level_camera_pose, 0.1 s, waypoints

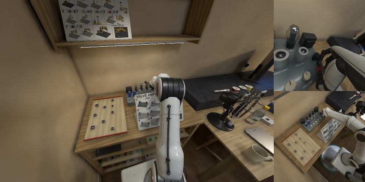R 232 672 783, 0 100 0, 66 0 75, 14, tips 14 40 154, 35 87 157, 9 63 98, -14 59 88, -31 58 79. Base. Camera 1545, 0 61 79, 100 0 0
R558668446500600500566500575014t500500500i500500500m500500500r500500500l500500500 B500500500

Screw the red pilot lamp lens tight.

R558668446500600501566499575006t494506500i505494500r500500499 B500499500
